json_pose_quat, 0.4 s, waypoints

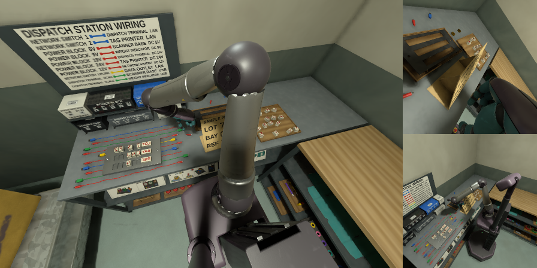R 423 63 233, -17 -1 -99, 10 -99 -1, 19, tips 15 23 124, 15 72 125, 6 43 74, -10 40 66, -22 39 60. Base. Camera 10 131 773, 54 -18 -82, -32 -95 0
{"arm": {"position": [0.423, 0.063, 0.233], "rotation": [0.002, 0.995, 0.051, -0.085], "gripper": 0.019, "thumb": [0.015, 0.023, 0.124], "index": [0.015, 0.072, 0.125], "middle": [0.006, 0.043, 0.074], "ring": [-0.010, 0.040, 0.066], "little": [-0.022, 0.039, 0.060]}, "base": [0.000, 0.000, 0.000]}

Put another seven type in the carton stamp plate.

{"arm": {"position": [0.403, -0.123, 0.233], "rotation": [-0.023, 0.969, -0.228, -0.095], "gripper": 0.020, "index": [0.015, 0.071, 0.125], "ring": [-0.010, 0.040, 0.065], "little": [-0.021, 0.039, 0.060]}}
